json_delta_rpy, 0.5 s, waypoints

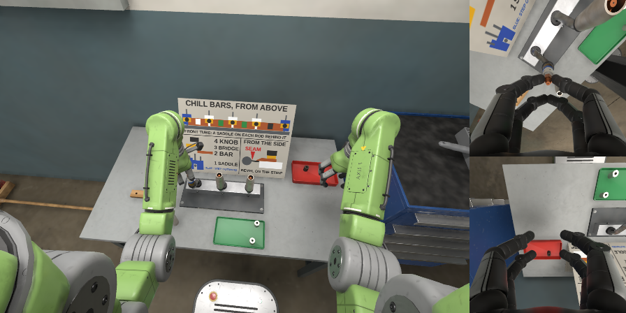R 473 -288 1024, 0 0 -100, -1 100 0, 40, tips 18 -28 147, 18 28 147, -18 28 146, -18 -28 146. L 467 217 981, 0 1 -100, -82 -57 0, 8, tips 19 12 145, 18 -12 145, -18 -5 142, -18 5 142. Base. Head 5 55. Camera 105 6 1646, 57 5 -82, 9 -100 0

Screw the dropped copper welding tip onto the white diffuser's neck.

{"right": {"position": {"x": -0.1, "y": 0.0, "z": 0.1}, "thumb": {"thumb_x": 0.0, "thumb_y": -0.1, "thumb_z": 0.0}, "index": {"index_x": 0.0, "index_y": 0.1, "index_z": -0.1}, "middle": {"middle_x": 0.0, "middle_y": 0.1, "middle_z": -0.1}, "ring": {"ring_x": 0.0, "ring_y": -0.1, "ring_z": -0.1}}, "left": {"position": {"x": 4.4, "y": 2.1, "z": 0.3}, "rotation": {"roll": -0.3, "pitch": -0.3, "yaw": -14.0}, "grip": 0.00, "thumb": {"thumb_x": 0.0, "thumb_y": -15.5, "thumb_z": -7.1}, "index": {"index_x": 0.0, "index_y": 22.0, "index_z": -10.9}, "middle": {"middle_x": 0.0, "middle_y": 14.7, "middle_z": -7.5}, "ring": {"ring_x": 0.0, "ring_y": -14.7, "ring_z": -7.5}}, "base": {"forward": 0.1, "left": 0.0, "turn_left": 0.0}, "head": {"pan": 0.1, "tilt": 0.0}}
